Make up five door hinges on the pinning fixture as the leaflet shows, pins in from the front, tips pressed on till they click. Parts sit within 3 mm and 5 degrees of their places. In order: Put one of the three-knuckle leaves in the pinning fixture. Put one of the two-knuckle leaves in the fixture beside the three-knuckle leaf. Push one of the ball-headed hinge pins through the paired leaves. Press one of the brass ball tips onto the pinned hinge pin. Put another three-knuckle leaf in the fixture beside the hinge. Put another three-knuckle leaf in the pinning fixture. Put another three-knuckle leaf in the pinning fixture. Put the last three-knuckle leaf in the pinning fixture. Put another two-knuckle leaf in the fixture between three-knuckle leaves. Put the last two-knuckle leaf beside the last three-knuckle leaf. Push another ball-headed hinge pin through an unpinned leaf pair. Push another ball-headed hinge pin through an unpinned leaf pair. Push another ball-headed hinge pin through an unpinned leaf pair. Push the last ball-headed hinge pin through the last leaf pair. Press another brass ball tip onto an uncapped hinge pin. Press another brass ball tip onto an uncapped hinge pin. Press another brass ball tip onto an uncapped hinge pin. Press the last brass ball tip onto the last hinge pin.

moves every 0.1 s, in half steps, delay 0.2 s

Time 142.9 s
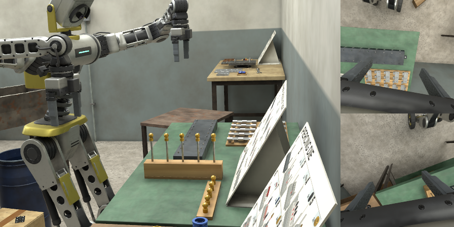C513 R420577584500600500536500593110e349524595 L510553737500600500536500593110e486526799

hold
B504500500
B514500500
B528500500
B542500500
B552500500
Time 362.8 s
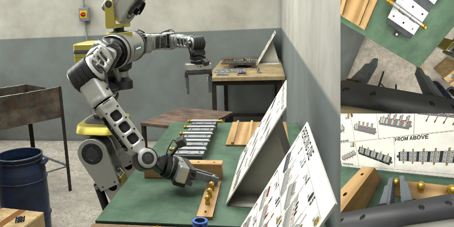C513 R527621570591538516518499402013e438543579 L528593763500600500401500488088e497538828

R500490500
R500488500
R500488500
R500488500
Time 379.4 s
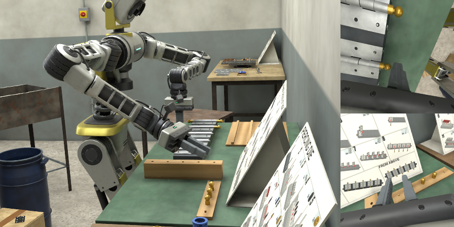C513 R519605564585538462459500409024e421534582 L505621711499600500402499520000e531561779

R489550480500482500500
R496540490500490500500
R500522497
hold
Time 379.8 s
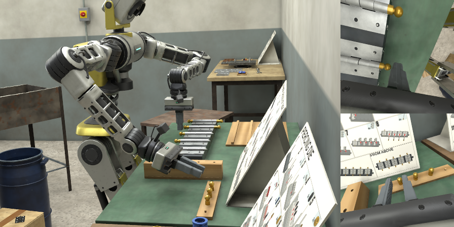C513 R517615560588537472470500405024e425536580 L505621711499600500402499520000e531561779

hold
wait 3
R501498499
hold
R501500499
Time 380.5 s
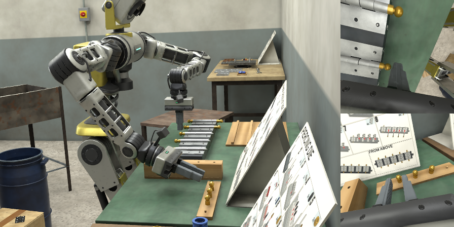C513 R517615560589537472470500405024e426537580 L505621711499600500402499520000e531561778

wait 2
R507504499
R513510496
R518516493
R521520493501500501500
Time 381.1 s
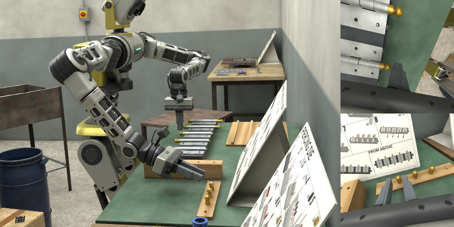C513 R518616559589537472470500405024e428538580 L505621711499600500402499520000e531561778

R521520493
R520518491
R516514493
R513510496
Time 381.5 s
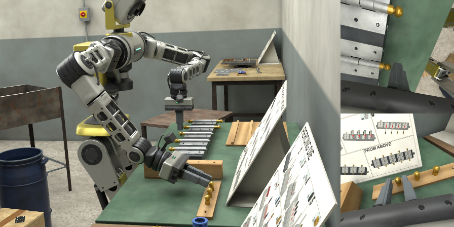C513 R523621557588538473470500405024e433541579 L505621711499600500402499520000e531561778

Re514500500
hold
hold
hold
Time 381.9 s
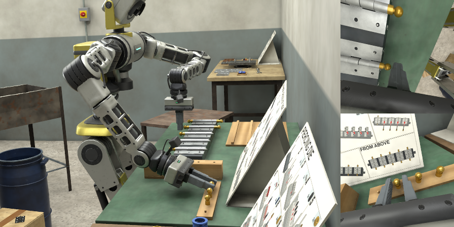C513 R525622557588538473470500405024e436541579 L505621711499600500402499520000e531560779

R500500500500500500495
hold
hold
hold
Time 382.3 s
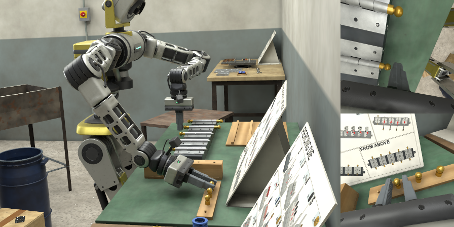C513 R525622557588538473470500405019e436541579 L505621711499600500402499520000e531560779

R501498499500500500481
hold
R500500500
hold
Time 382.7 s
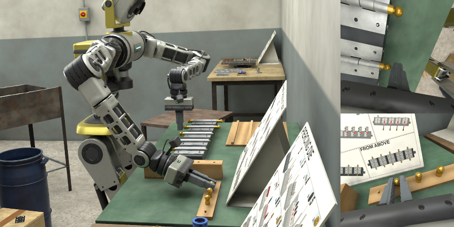C513 R525622557588538473470500405013e436541579 L505621711499600500402499520000e531560779

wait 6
R500498500
R500494500
R500488500
R501488501
R501490501
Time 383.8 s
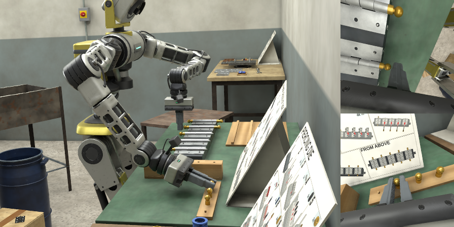C513 R525620557588538472470500405013e435541579 L505621711499600500402499520000e531560779

R500490500
R499488499
R500488500
R500488500
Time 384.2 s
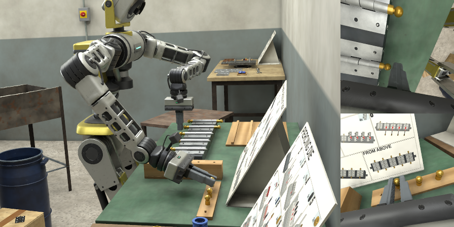C513 R525618557588538472470500405013e434539579 L505621711499600500402499520000e531560779

R500488500
R500488500
R500488500
R500488500
